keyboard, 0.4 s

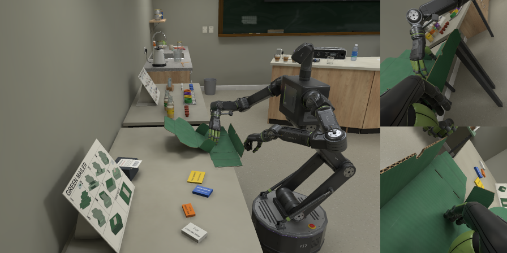R 145 795 1720, -22 97 -4, 8 -2 -100, 96, tips 16 -12 123, 21 104 125, 4 106 125, -12 107 122, -27 103 103. L 351 768 1523, -16 97 19, 59 25 -77, 12, tips 15 -34 124, 21 -60 125, 4 -60 125, -12 -57 121, -27 -63 109. Base. Camera 1610, 0 38 93, 100 1 0

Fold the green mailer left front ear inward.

R> x9 index -1 0 0 L> r3 s11 k1 e1 l1 x1 ring 0 -2 0
